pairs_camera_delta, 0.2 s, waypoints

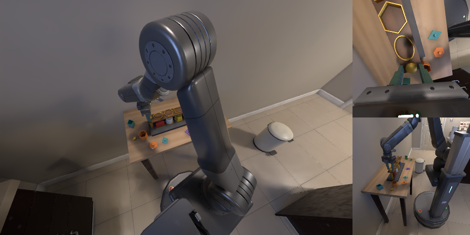R -163 -7 709, 0 61 79, 13 79 -60, 41. Base. Head 54 52. Camera 1519, 0 -61 -79

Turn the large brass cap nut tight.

position x=+1 y=+1 z=+0 | base forward=+0 left=+0 turn_left=+0.0
